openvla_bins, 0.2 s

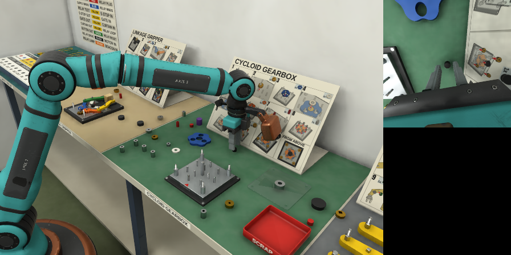R 153 59 1133, 0 87 50, 58 -41 70, 29. Base. Camera 1498, 0 -87 -50

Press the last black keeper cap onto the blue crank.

128 132 131 128 128 128 67 128 128 128
